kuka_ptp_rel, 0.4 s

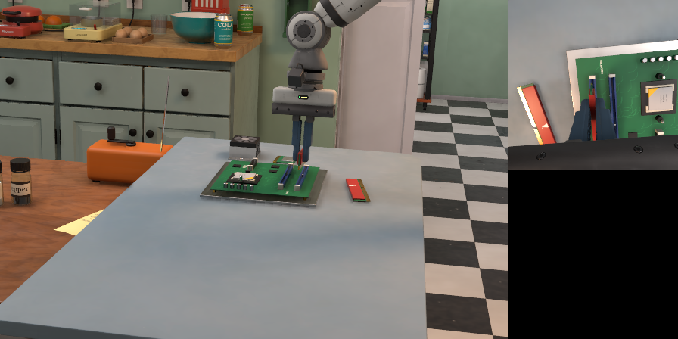R joints -7 27 103 10 51 83, 576 98 74, -2 13 -99, 99 14 0, 6. Torso joints 455. Camera 199 1553 480, 29 -91 -28, -95 -31 3

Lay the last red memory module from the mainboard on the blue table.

PTP_REL {A1 0.00, A2 0.48, A3 -1.67, A4 -0.13, A5 0.15, A6 0.11}
GRIP(0.0)
